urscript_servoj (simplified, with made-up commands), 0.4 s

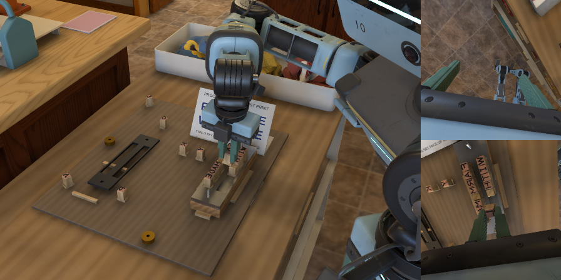R joints 135 57 -91 130 -82 100 -155, 397 -261 119, -4 -14 -99, -75 66 -7, 15. L joints 161 59 -86 108 120 -115 57, 414 307 329, 0 0 -100, 0 -100 0, 110. Torso joints 280. Base. Camera 630 496 737, -20 -78 -59, -97 23 2
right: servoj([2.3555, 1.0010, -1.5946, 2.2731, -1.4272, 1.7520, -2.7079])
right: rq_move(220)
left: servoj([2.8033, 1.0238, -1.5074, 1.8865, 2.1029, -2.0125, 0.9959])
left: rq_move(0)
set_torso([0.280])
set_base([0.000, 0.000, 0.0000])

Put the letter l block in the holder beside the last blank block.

right: servoj([2.2971, 0.9978, -1.6752, 2.2901, -1.5305, 1.6774, -2.7523])
right: rq_move(233)
